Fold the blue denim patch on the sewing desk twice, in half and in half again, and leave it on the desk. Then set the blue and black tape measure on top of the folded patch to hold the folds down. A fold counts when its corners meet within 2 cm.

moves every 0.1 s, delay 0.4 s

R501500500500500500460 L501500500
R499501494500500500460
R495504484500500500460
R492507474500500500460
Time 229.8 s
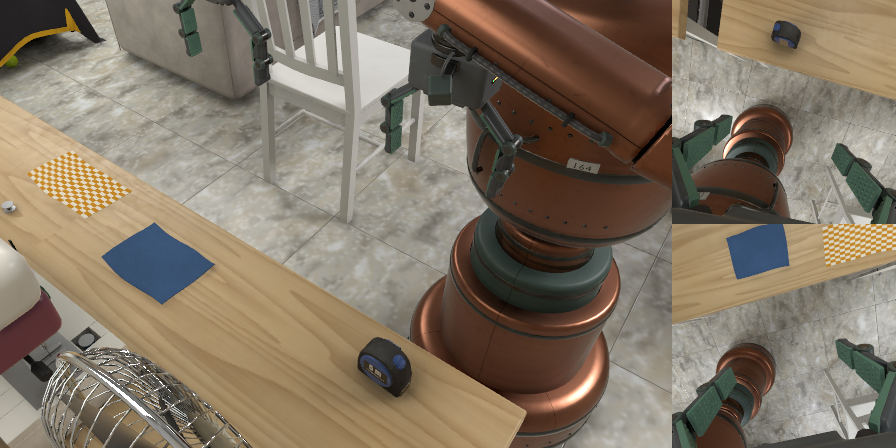C545 R456617457500600500421500561138e471583539 L533622397500600500421500561138e591580337

R489509468500501500460e519419478
R488511463499501501460
R486513458499501501460
R486517454499501501460
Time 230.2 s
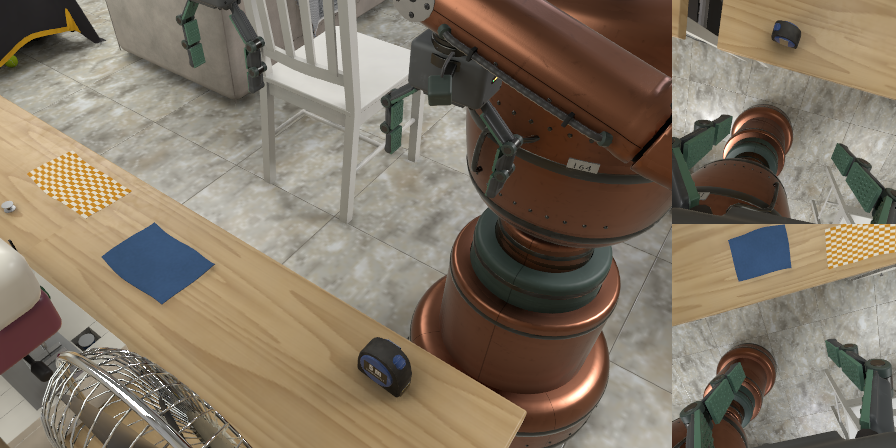C545 R454619452501600500420500561109e472573537 L533622397500600500421500561138e591580337

R484519452499501501460
R484522452498501501463e498485442
R485523452e489503450
R486526454498501500500e483516457
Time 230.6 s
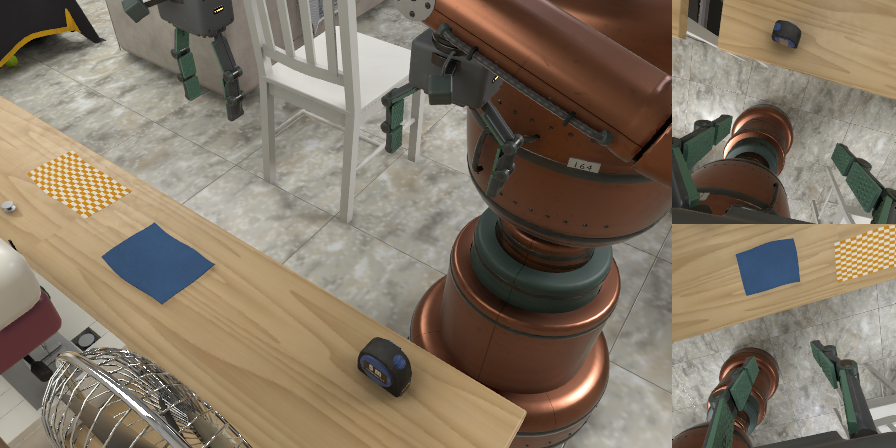C545 R450623439500600502421499562072e481543520 L533622397500600499421500561138e591579337

R486529458e482521462
R487531463498501500500e483524466
R488533467
R489533470498501501500
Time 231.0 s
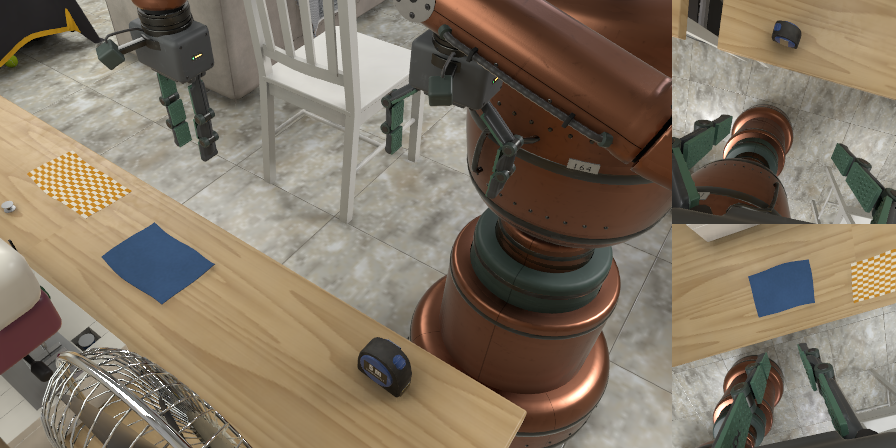C545 R444632422500600501422499563036e479540500 L533622397500600499421500561138e591580337

R491534474499501501500
R493534478e494518473
R495534482499501500500e490525483
R496533486e487529491
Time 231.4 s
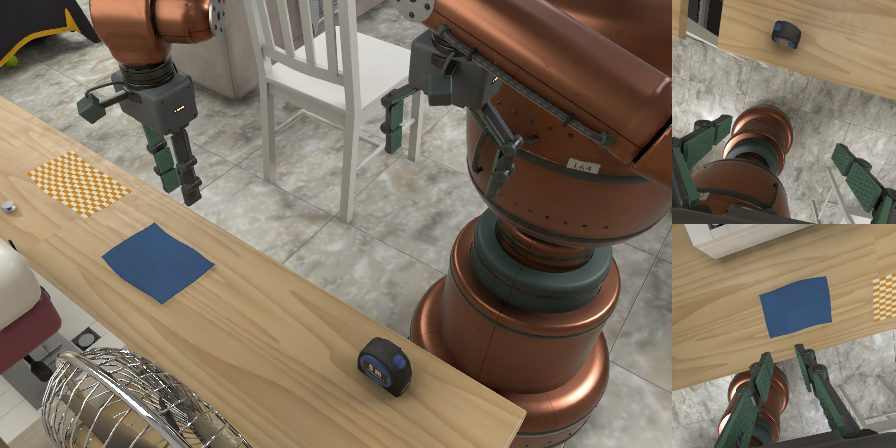C545 R440643410501600501423500563035e474547486 L533622397500600499421500561138e591580337

R497531490499502500500e487529496
R498527493e489526499
R499523495499501501500e491522501
R499517497
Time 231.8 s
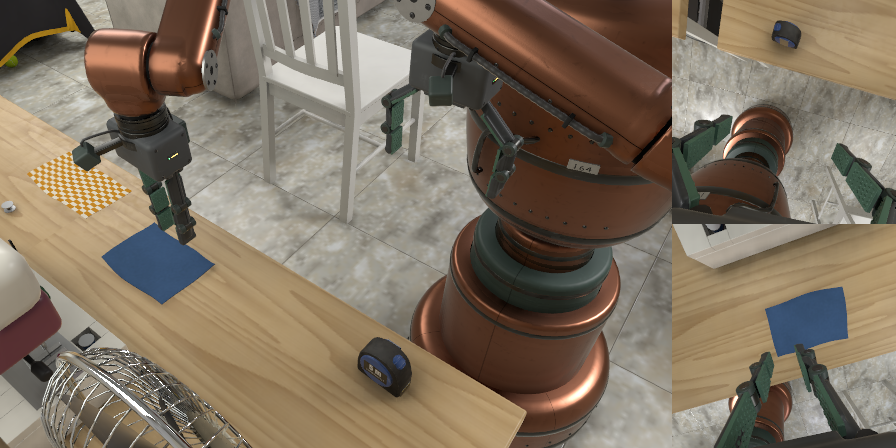C545 R437655403501600501423500564035e471555478 L533622397500600500421500561138e591580337

hold
hold
R501500500
hold
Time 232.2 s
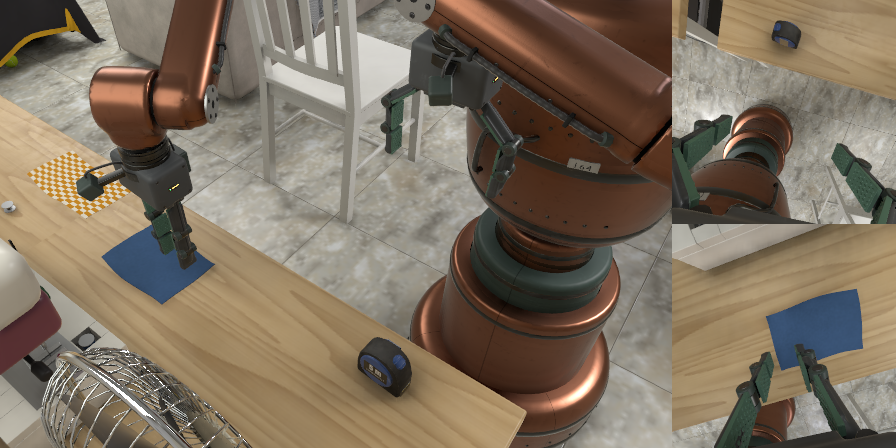C545 R437664401500600501424500565035e468563477 L533622397500600500421500561138e591579337

hold
R501500500
R501500500
hold
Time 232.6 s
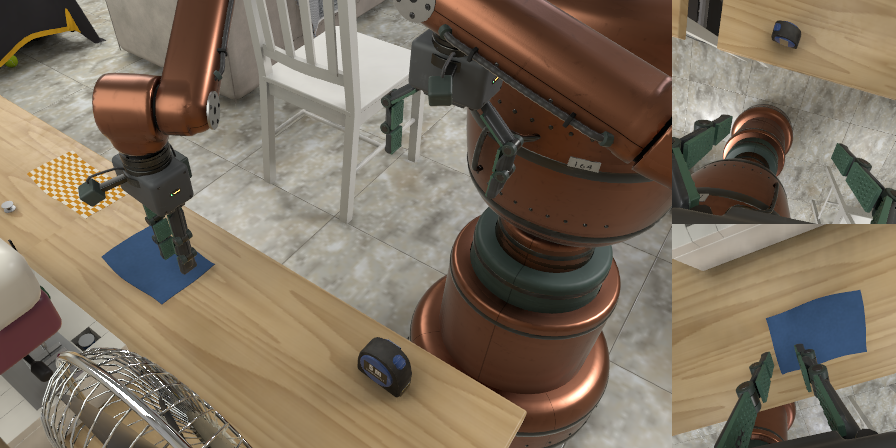C545 R437665401500600500424500565035e468564477 L533622397500600500421500561138e591579337

hold
R501491506
R502481512e503485514
R503470518499501500500
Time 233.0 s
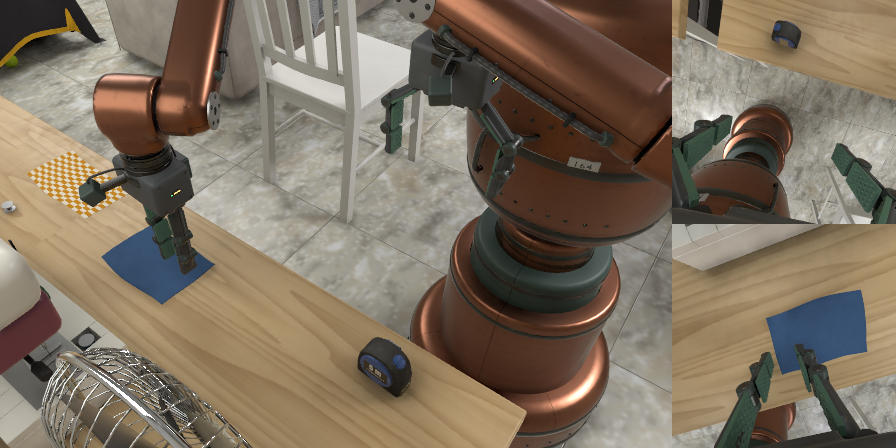C545 R437665401500600500424500565035e468564477 L533622397500600500421500561138e591579337

R504465521
R504467521
R503471518
R502481511
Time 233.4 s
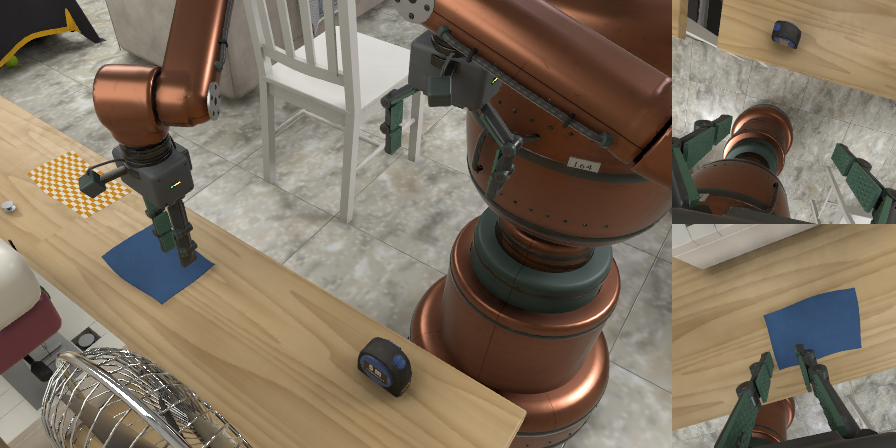C545 R437660404500600500424500565035e469560481 L533622397500600500421500561138e591579337

hold
R501498501
hold
hold
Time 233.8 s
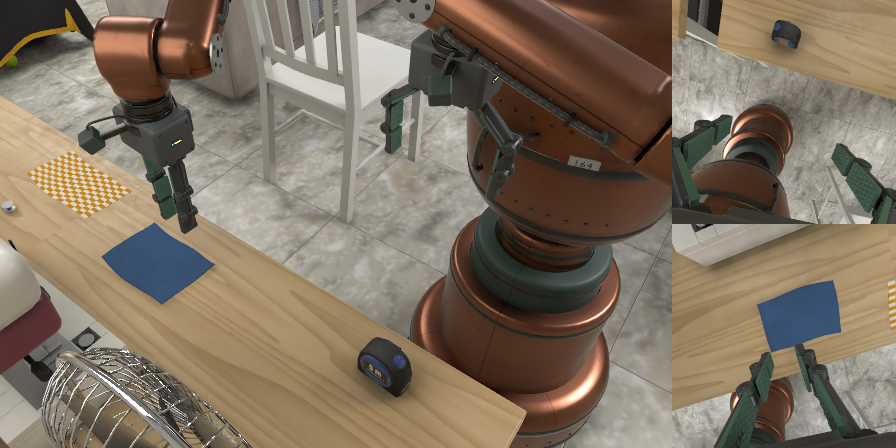C545 R438649410500600499425501566035e469556490 L533622397500600500421500561138e592579337

hold
R500499501500501500500
R499497501
R497495503500502501500
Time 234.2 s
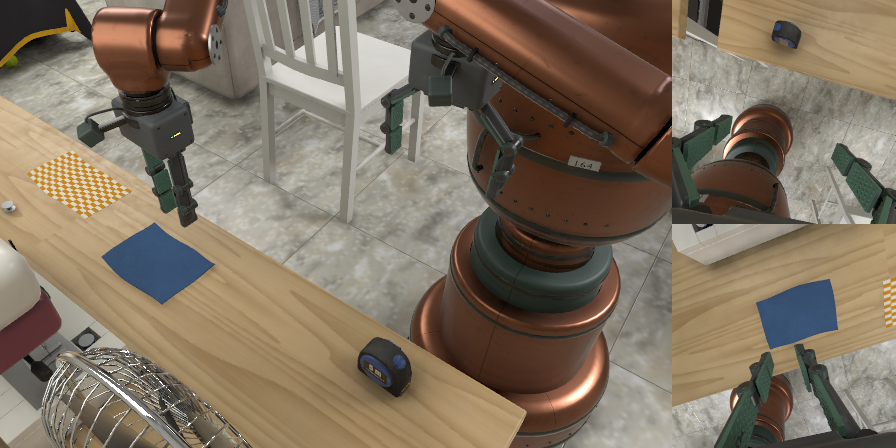C545 R438649410500600499425501566035e469555490 L533622397500600500421500561138e591579337

R495493505499502502500
R493491507499503503500e503494508
R491488509499504503500
R490486510499506503500e505491510
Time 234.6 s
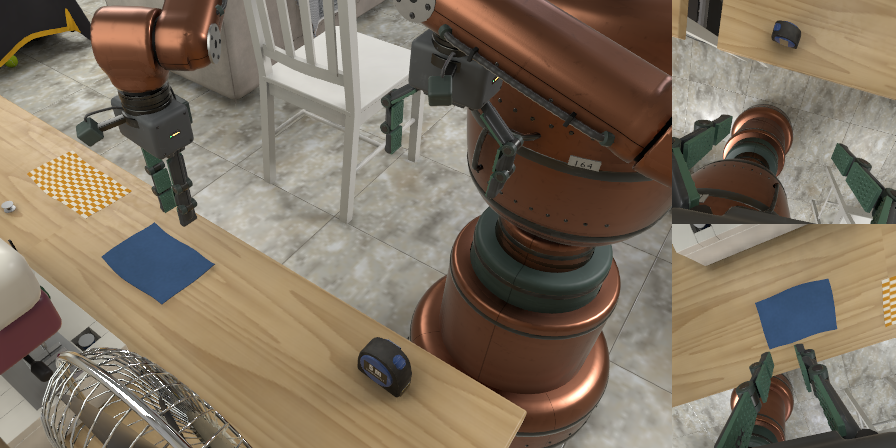C545 R438649411500600499425501567035e469555490 L533622397500600500421500561138e591579337

R488484512499507503500
R487482514498507504500e506491514
R486481516498508504500
R486481518497509504500e506490519
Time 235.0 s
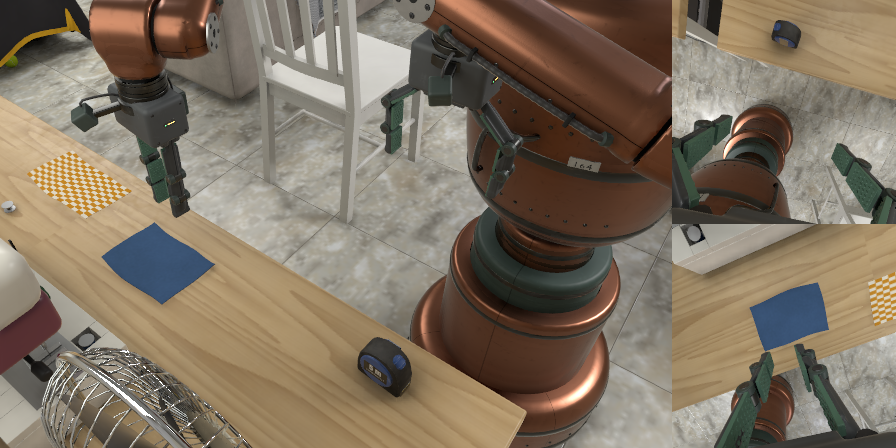C545 R434645414497600498429499570035e470553494 L533622397500600500421500561138e591579337

R485480520497510504500
R485480521497510503500e507491522
R486481523496511503500e507494523
R485482523496511503500
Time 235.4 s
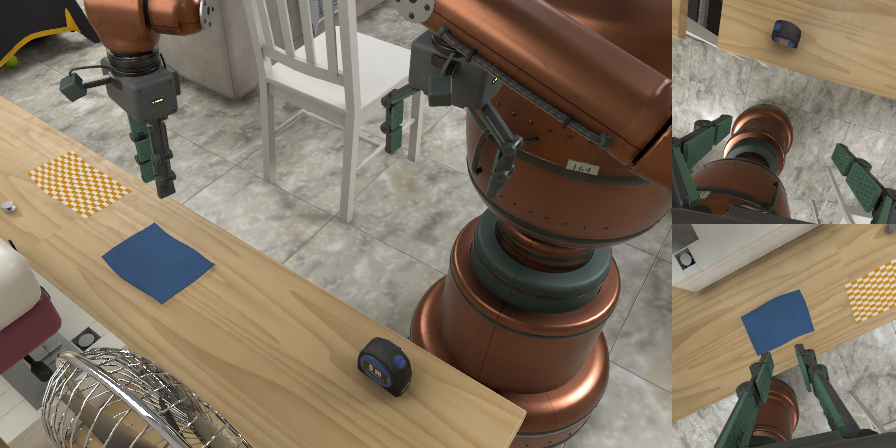C545 R429639419492600496436498577035e472551500 L533622397500600500421500561138e591580337

R486483524496511503500e506498527
R487485526496511502500e506500527
R487488527495512501500e506502527
R487491528495511500500e504508529
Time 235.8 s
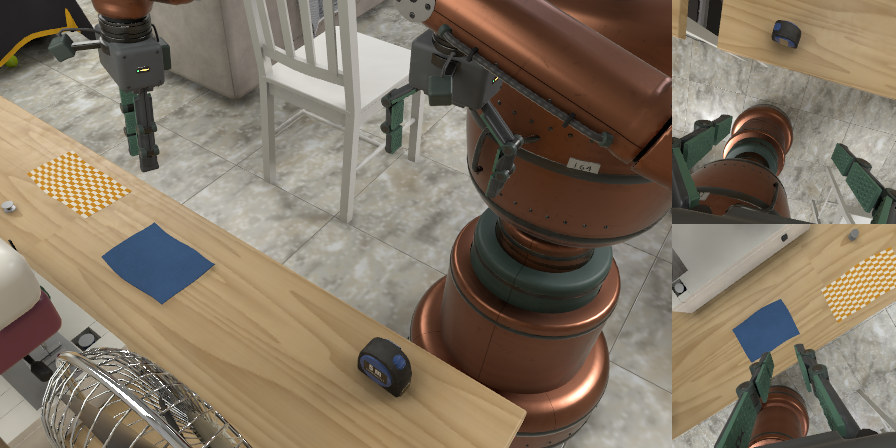C545 R424632427487599492447500585035e475548509 L533622397500600500421500561138e591580337

R487495528495510500500e503512529
R487498528496509499500e501515528
R489503526496508498500e499519526
R491507523496507497500e497523524
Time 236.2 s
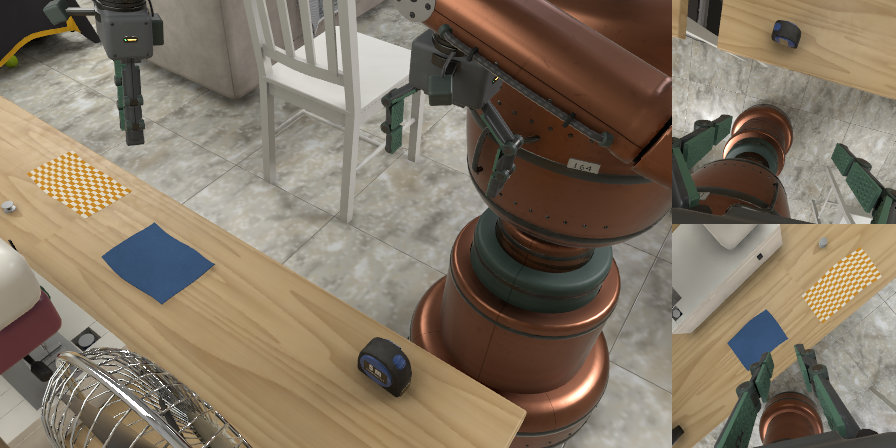C545 R419627436484598488459505591035e476550520 L533622397500600500421500561138e591580337

R493512520496506497500e496526521
R495516515497504496500
R498520508497502496500e492530512
R501522503498501495500e490533508
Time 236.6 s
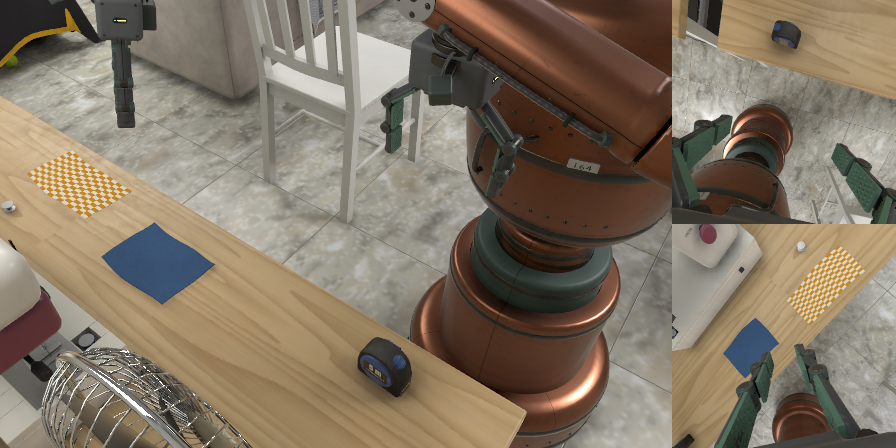C545 R415628446485597483468511594035e476557530 L533622397500600500421500561138e591580337

R504525497498499495500e487537504
R506526491499497495500e486536498
R508527485500495495500e485536493
R510527481501494495500e484535487
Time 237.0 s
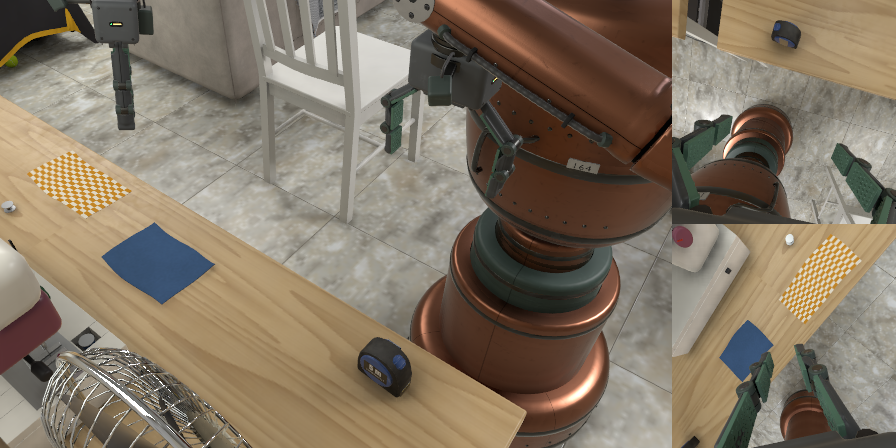C545 R413634449489597480473517595035e474567535 L533622397500600500421500561138e591580337

R511526476501493495500e484532482
R512524472502491496500e484530478
R514522469502490497500e484527475 Le501498500
R516519467503489498500e484523472
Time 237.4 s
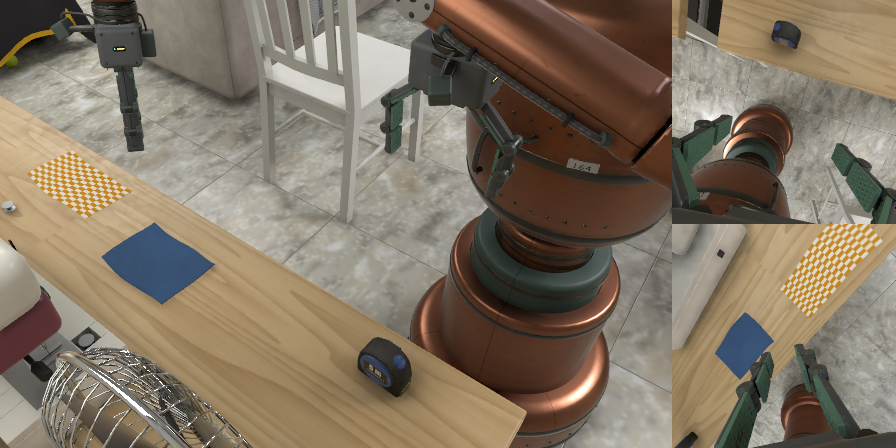C545 R416644445497598479469519593035e468580533 L533622397500600500421500561138e591580337

R517515465503488498500e485519469 Le502497501
R518514464504488499500e486517466
R517510463504488500500e488512466
R518508465504488501500e490510465
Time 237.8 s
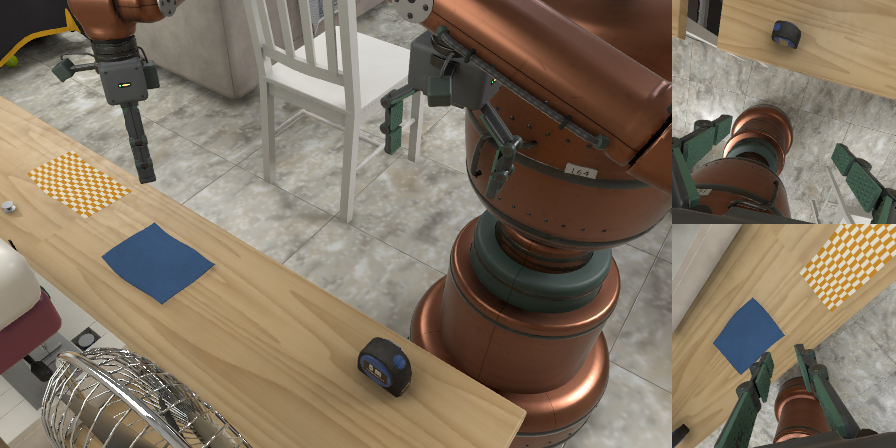C545 R420652435503598482460518590035e463590525 L533621397500600499421500561138e591580337

R517504466504488501500e491506466
R516501467504488502500
R516501470504489502500e494502468
R514498471504490503500
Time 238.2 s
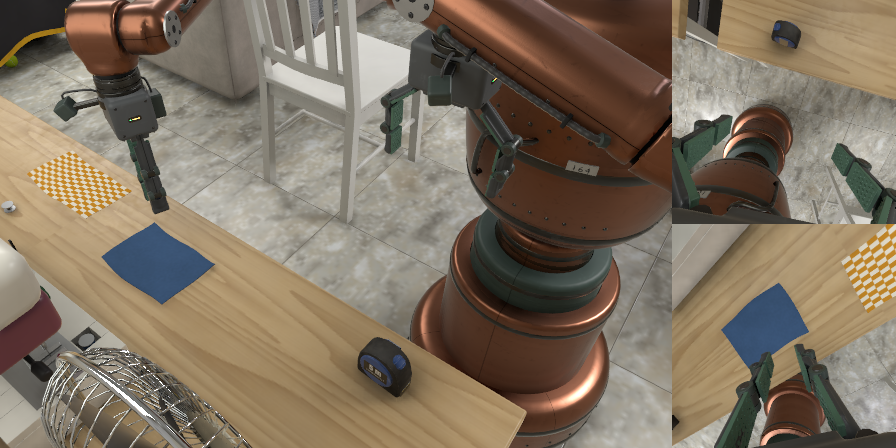C545 R426657422507599488447514583035e458595512 L533622397500600500421500561138e591580337

R513495475503491503500e497495473
R513496478503492503500
R510497480503493503500e498495479
R508497482503494503500
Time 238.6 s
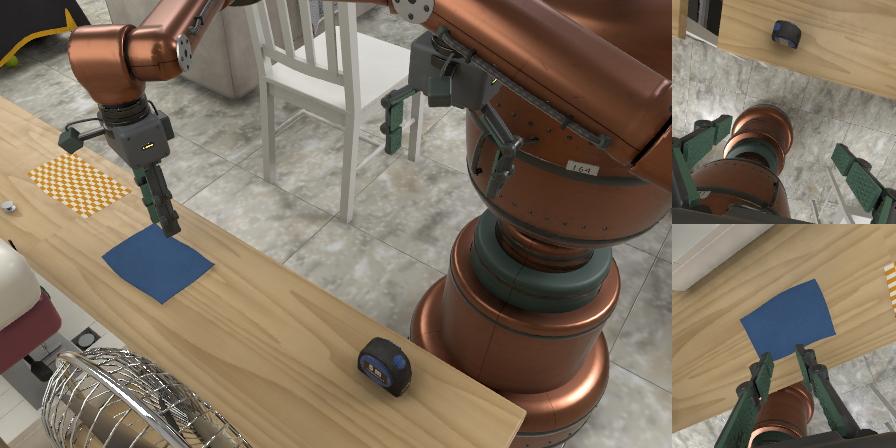C545 R431657411506600494435509576035e456596500 L533622397500600500421500561138e591579337

R507495486502494503500
R507495489501495502500e500496488
R506497493501497502500
R503498495
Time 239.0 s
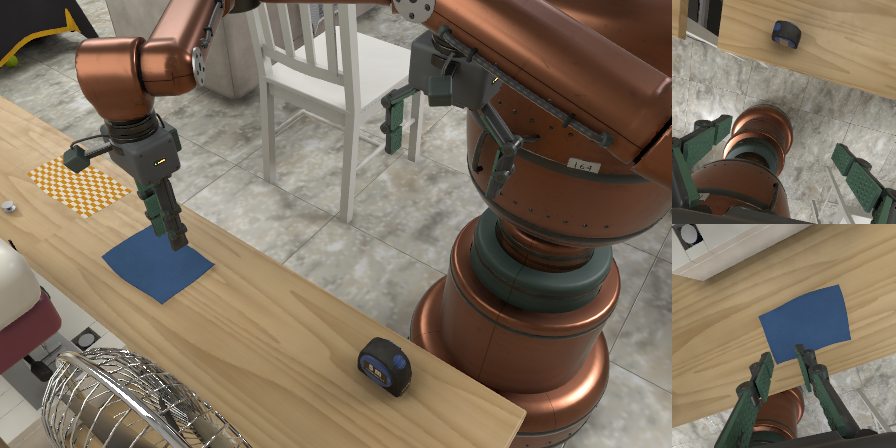C545 R435656404503600498428503570035e455595492 L533622397500600500421500561138e591580337

R502499498501499501500
hold
hold
hold
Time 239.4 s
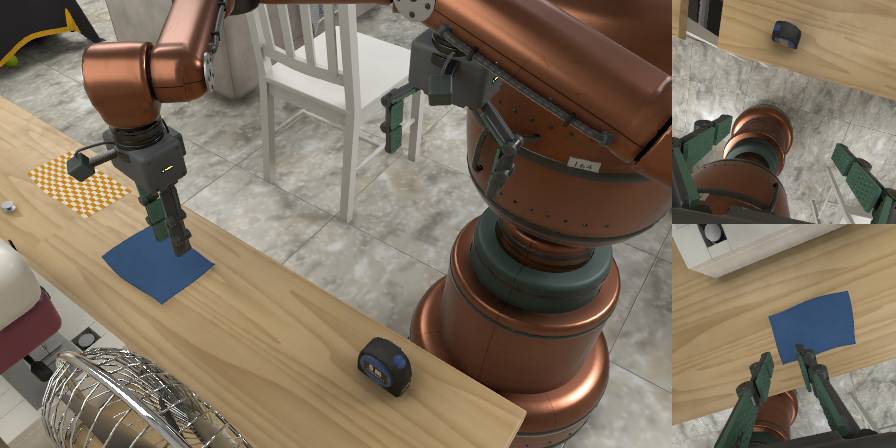C545 R437655400500600500425500567035e455594488 L533622397500600500421500561138e591579337

hold
hold
hold
R501499500
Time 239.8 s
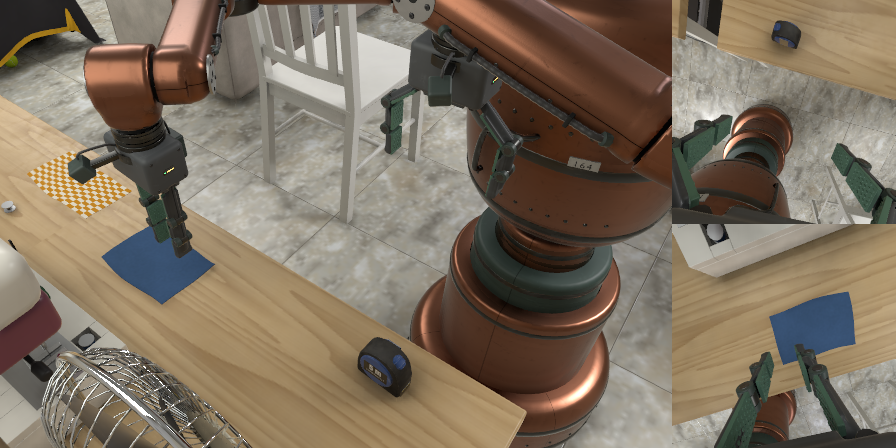C545 R437655400500600500425500566035e455594488 L533622397500600500421500561138e591579337

hold
hold
R501507501
R501516501
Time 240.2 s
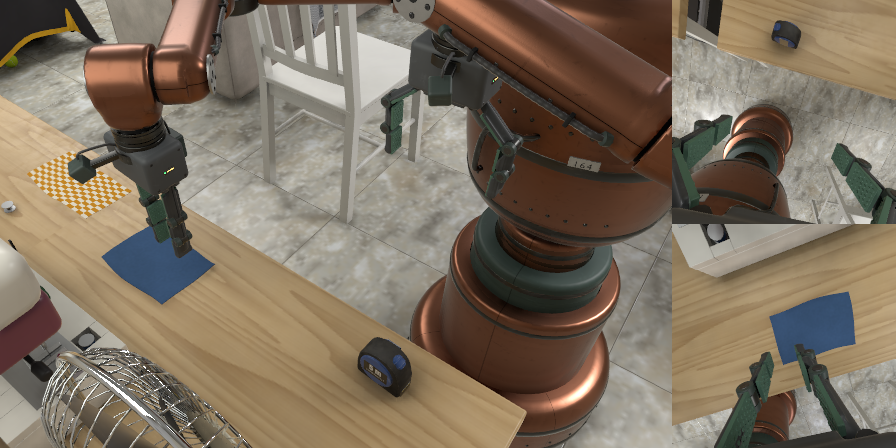C545 R437655400500600500425500566035e455594488 L533622397500600500421500561138e591579337

R501526501
R500531500
R500532500
R500530500
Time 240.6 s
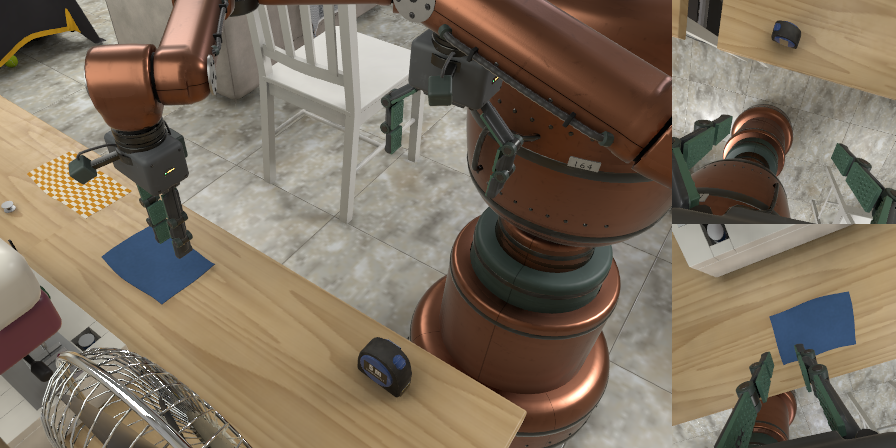C545 R437657400500600500425500566035e455595488 L533622397500600500421500561138e591579337

R501524500
R500518500
R500512500
R500508500
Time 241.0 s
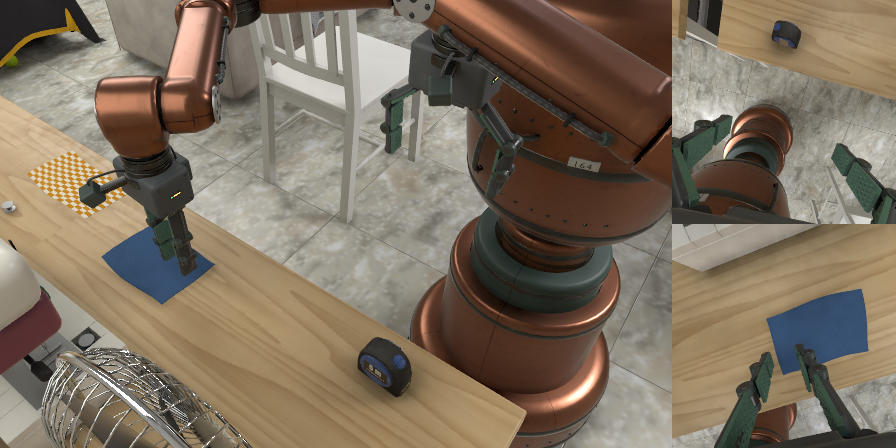C545 R437668400500600500425500566035e455600488 L533622397500600500421500561138e591579337

R500505500
R500503500
hold
R501500500
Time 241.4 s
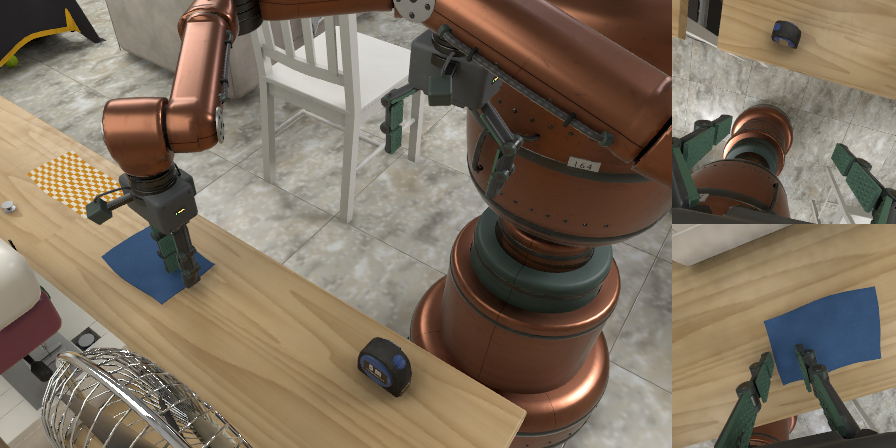C545 R437673400500600500425500566035e455602488 L533622397500600500421500561138e591579337

hold
hold
R500502500
R500504500
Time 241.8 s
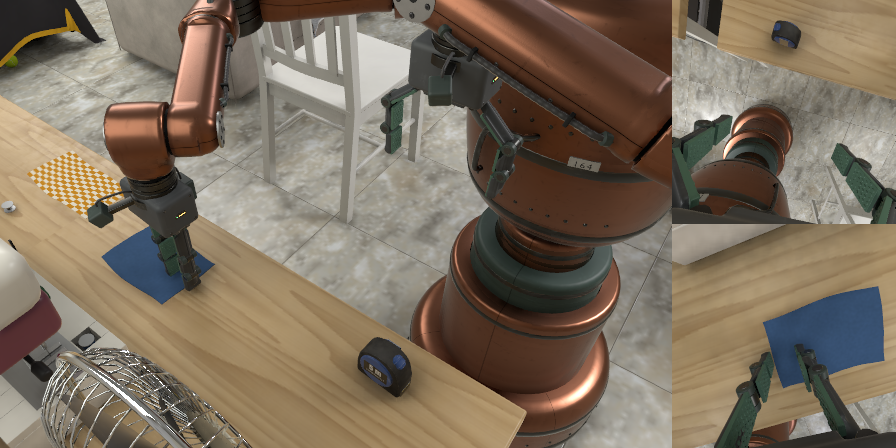C545 R437674400500600500425500566035e455603488 L533622397500600500421500561138e591579337

R500504500
R501505500
hold
hold
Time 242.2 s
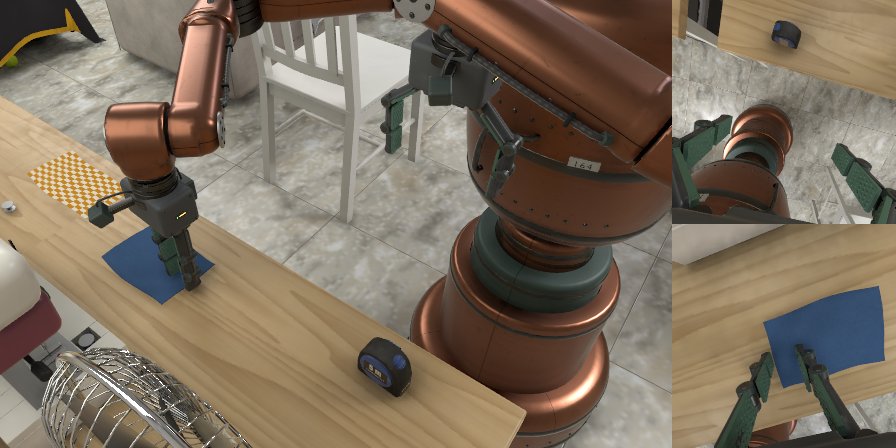C545 R437674400500600500425500566035e455603487 L533622397500600500421500561138e591579337

R501503500500500500500
R501501500501500501496
hold
hold
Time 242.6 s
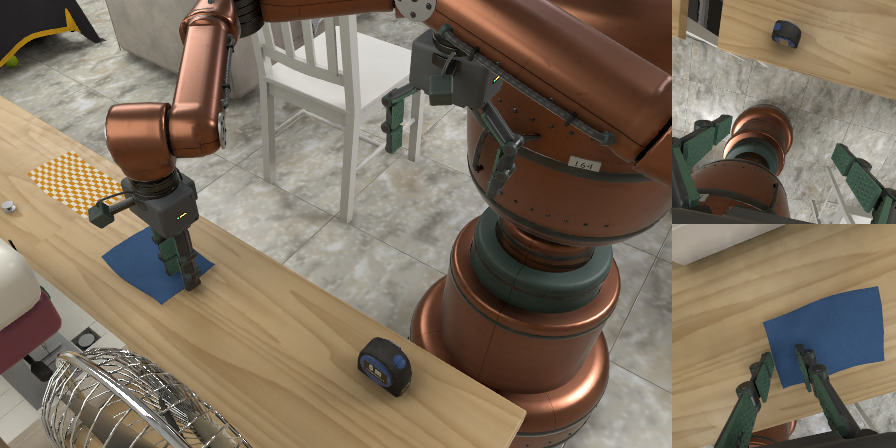C545 R437675400499600500425499566035e455604487 L533622397500600500421500561138e591579337

hold
hold
hold
hold
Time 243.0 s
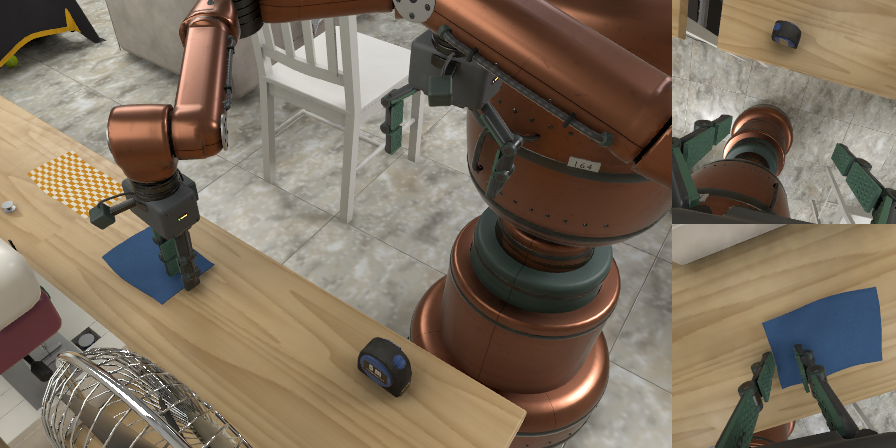C545 R437675400498600502425498566031e455603487 L533622397500600500421500561138e591579337

hold
hold
hold
hold
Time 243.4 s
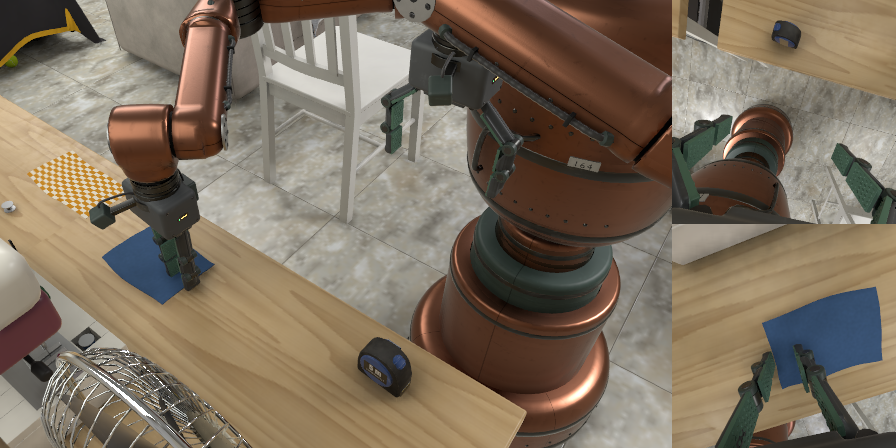C545 R437675400498600501425498566031e455603487 L533622397500600500421500561138e591579337

hold
hold
hold
hold
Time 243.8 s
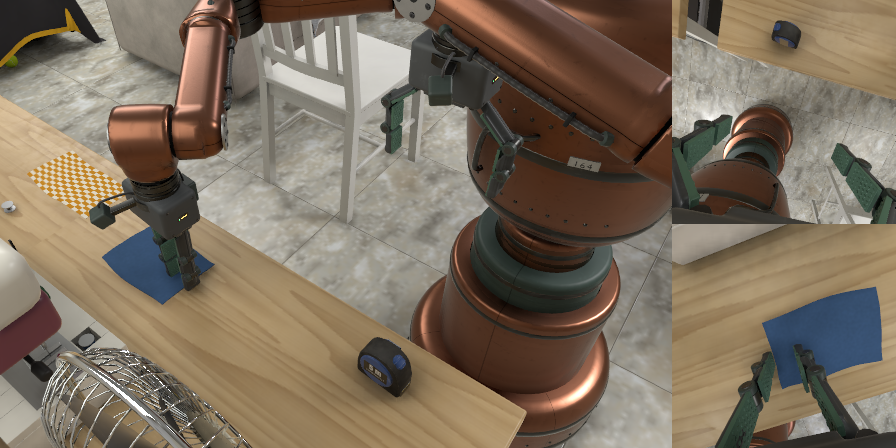C545 R437675400498600501425498566031e455603487 L533622397500600500421500561138e591579337

hold
hold
hold
hold
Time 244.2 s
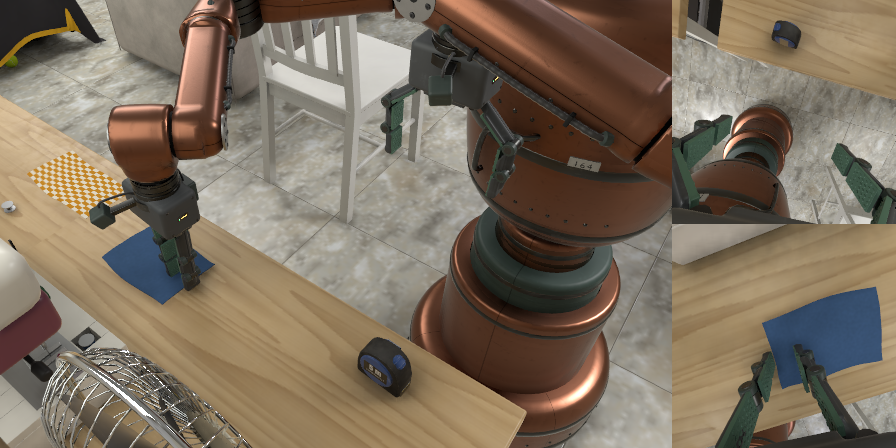C545 R437675400498600501425498566031e455603487 L533622397500600500421500561138e591579337

hold
hold
hold
hold
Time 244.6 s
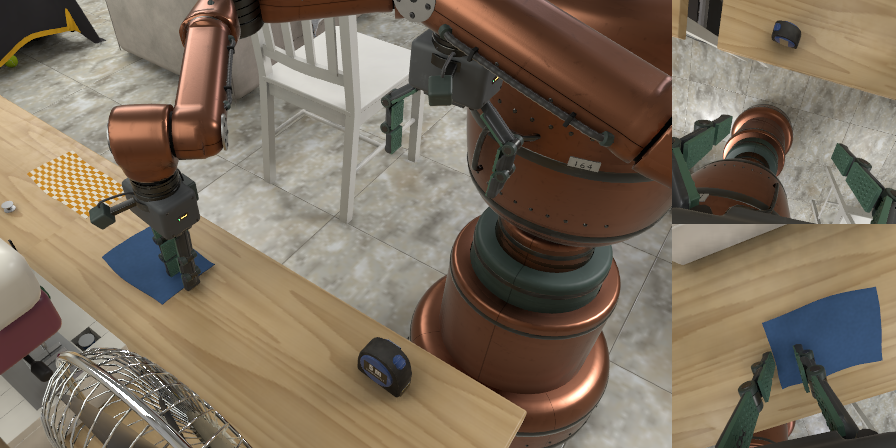C545 R437675400498600501425498566031e455603487 L533622397500600500421500561138e591579337

hold
hold
hold
hold
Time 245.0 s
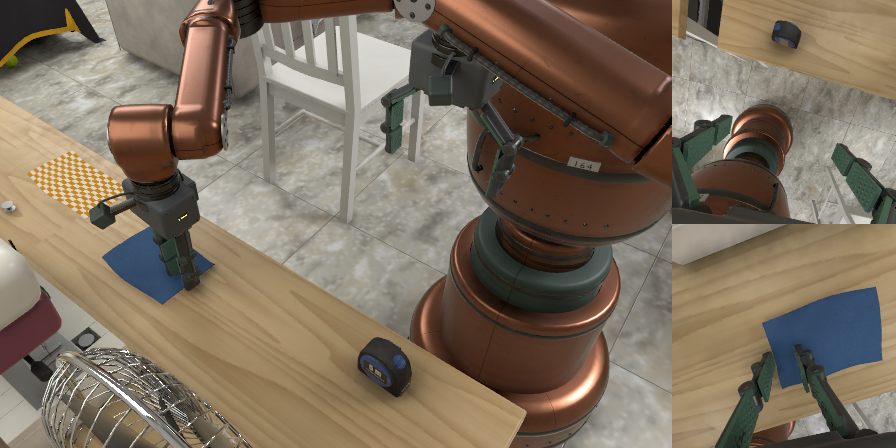C545 R437675400498600501425498566031e455603487 L533622397500600500421500561138e591579337

hold
hold
hold
hold
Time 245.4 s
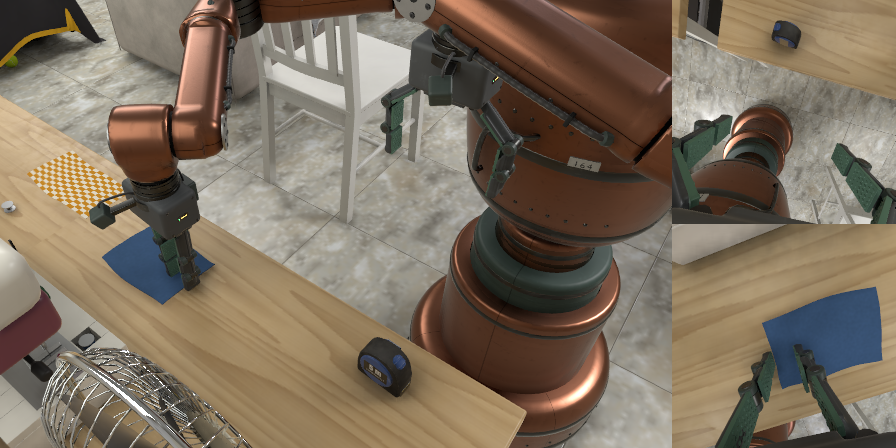C545 R437675400498600501425498566031e455603487 L533622397500600500421500561138e591579337

hold
hold
hold
hold
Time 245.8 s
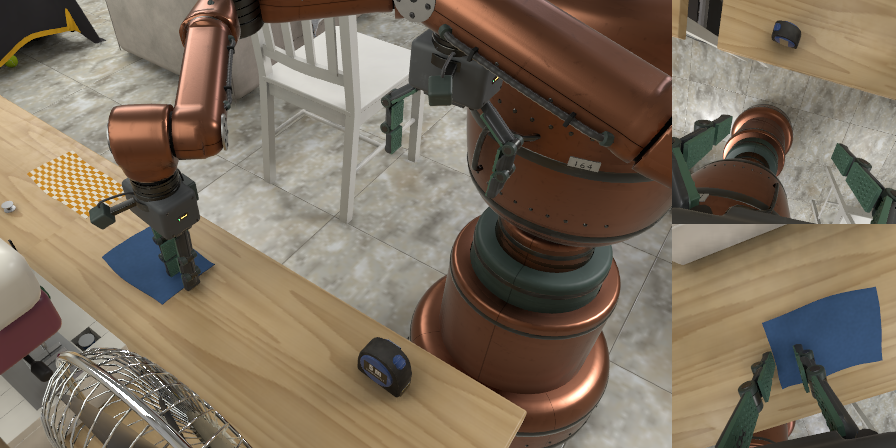C545 R437675400498600501425498566031e455603487 L533622397500600500421500561138e591579337

hold
hold
hold
hold
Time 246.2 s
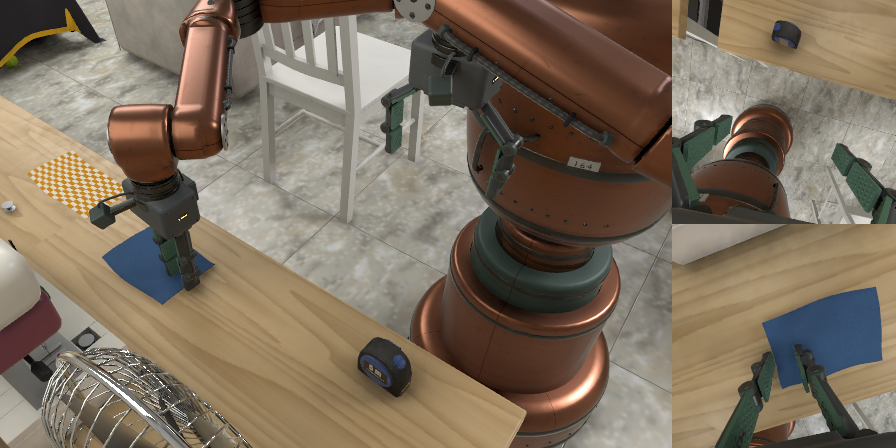C545 R437675400498600501425498566031e455603487 L533622397500600500421500561138e591579337

hold
hold
hold
hold
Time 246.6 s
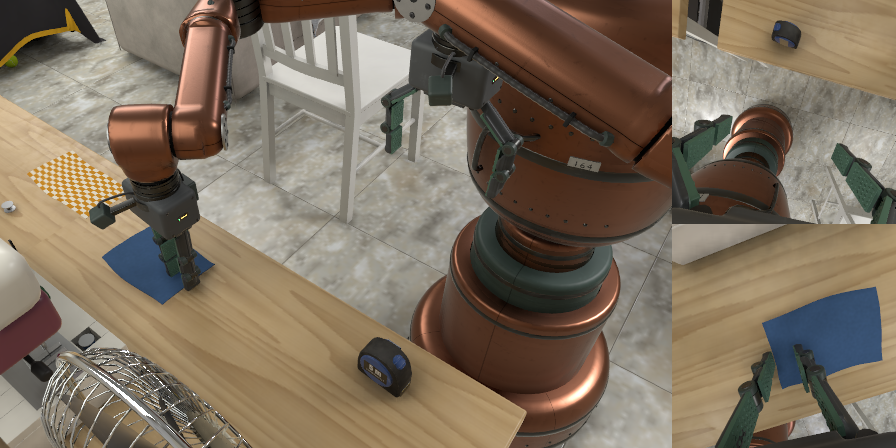C545 R437675400498600501425498566031e455603487 L533622397500600500421500561138e591579337

hold
hold
hold
hold
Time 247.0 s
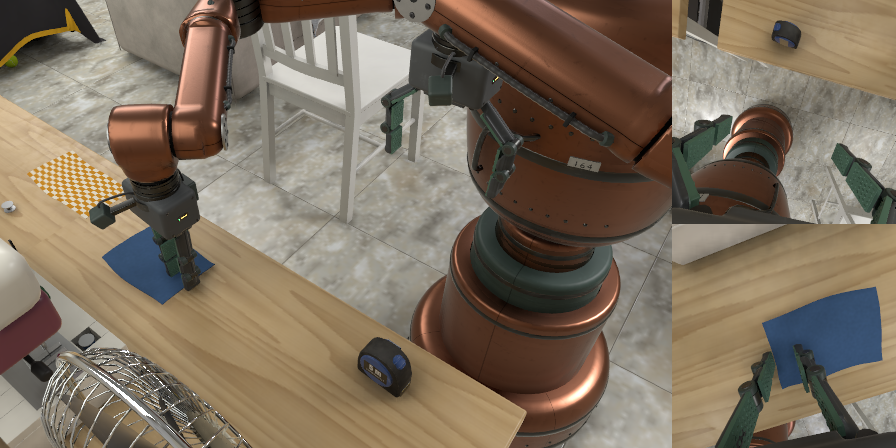C545 R437675400498600501425498566031e455603487 L533622397500600500421500561138e591579337

hold
hold
hold
R501501500500500500497
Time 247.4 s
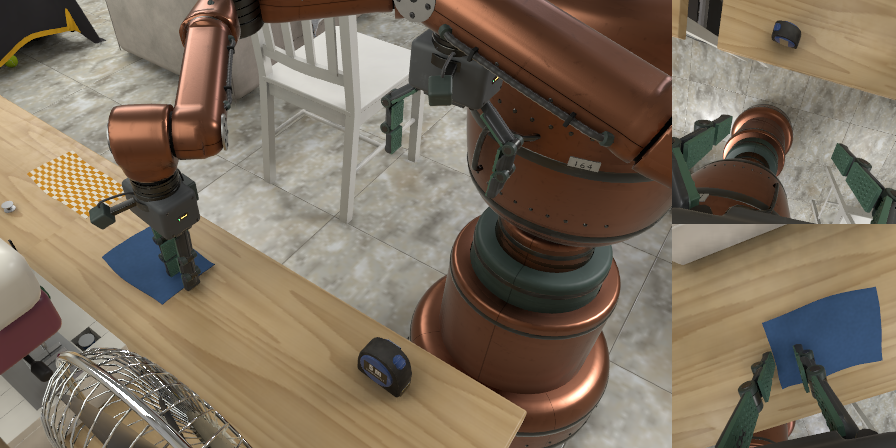C545 R437675400498600501425498566031e455603487 L533622397500600500421500561138e591579337

hold
hold
hold
hold
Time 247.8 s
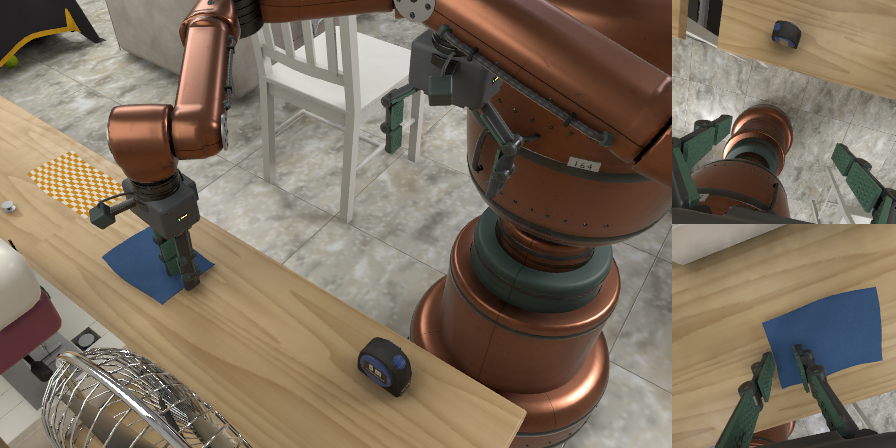C545 R437675400498600501425498566031e455603487 L533622397500600500421500561138e591579337

hold
hold
hold
hold
